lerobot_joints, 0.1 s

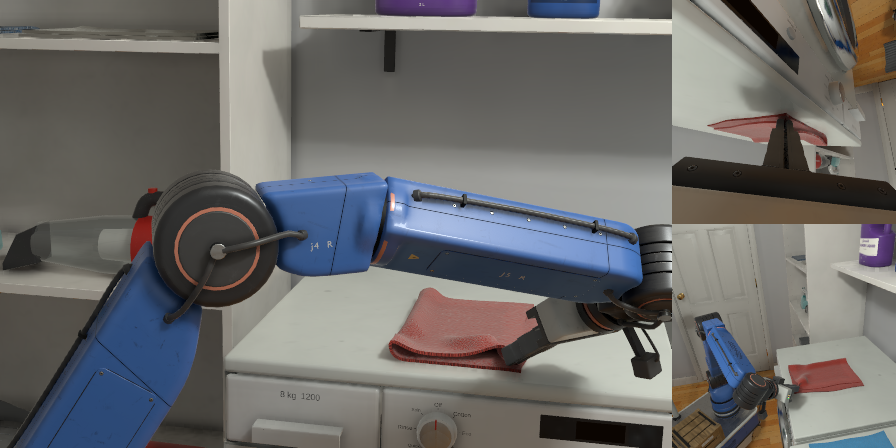R joints 111 26 76 50 100 -112, 209 -800 874, 81 0 -58, 1 100 1, 3. Camera -742 82 1319, 83 -52 -21, -53 -85 1
{"j1.pos": 111.3, "j2.pos": 26.3, "j3.pos": 75.6, "j4.pos": 50.3, "j5.pos": 99.5, "j6.pos": -111.7, "grip.pos": 2}

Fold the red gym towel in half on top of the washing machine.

{"j1.pos": 111.6, "j2.pos": 27.2, "j3.pos": 74.0, "j4.pos": 50.7, "j5.pos": 100.0, "j6.pos": -111.6, "grip.pos": 3}
